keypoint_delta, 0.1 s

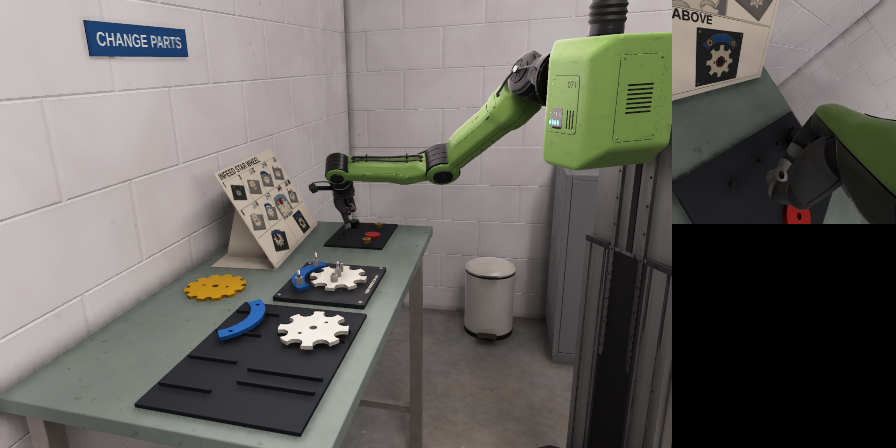R 14 457 1530, 22 97 3, -5 -2 100, 6, tips 15 31 125, 16 61 126, 6 43 74, -10 40 66. Base. Camera 512, -1 29 96, 100 5 0

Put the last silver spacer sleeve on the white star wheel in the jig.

R489480471507498508502499496t501508498i502490497m500500497r500500497
